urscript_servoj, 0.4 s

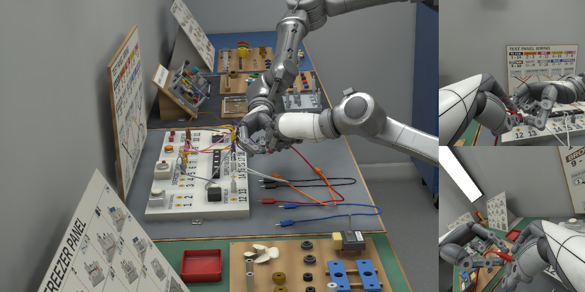R joints 77 24 -89 86 126 -3 27, 601 221 147, -46 77 -45, 86 51 0, 12, tips 16 31 122, 18 71 123, 7 47 80, -11 43 71. L joints 7 53 -28 126 9 -38 81, 593 237 164, 39 -56 -73, -92 -15 -37, 0, tips 17 -39 133, 17 -61 135, 7 -49 68, -11 -47 60. Torso joints 802. Base. Camera 664 1783 734, 3 -94 -34, -100 -2 -5
servoj([1.3474, 0.4230, -1.5616, 1.5008, 2.1934, -0.0457, 0.4789]) # right
rq_move(225) # right
set_thumb([0.016, 0.031, 0.122]) # right
set_index([0.018, 0.071, 0.123]) # right
set_middle([0.007, 0.047, 0.080]) # right
set_ring([-0.011, 0.043, 0.071]) # right
servoj([0.1160, 0.9223, -0.4941, 2.2059, 0.1636, -0.6554, 1.4130]) # left
rq_move(255) # left
set_thumb([0.017, -0.039, 0.133]) # left
set_index([0.017, -0.061, 0.135]) # left
set_middle([0.007, -0.049, 0.068]) # left
set_ring([-0.011, -0.047, 0.060]) # left
set_torso([0.802])
set_base([0.000, 0.000, 0.0000])

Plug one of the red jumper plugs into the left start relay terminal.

servoj([1.2814, 0.4861, -1.4474, 1.4928, 2.1486, -0.1808, 0.4485]) # right
set_index([0.018, 0.071, 0.124]) # right
set_ring([-0.011, 0.044, 0.070]) # right
servoj([0.1147, 0.9540, -0.4768, 2.2335, 0.1878, -0.6662, 1.4222]) # left
set_thumb([0.021, -0.074, 0.117]) # left
set_index([0.024, -0.026, 0.116]) # left
set_ring([-0.011, -0.046, 0.060]) # left
set_base([0.000, 0.000, -0.0002])
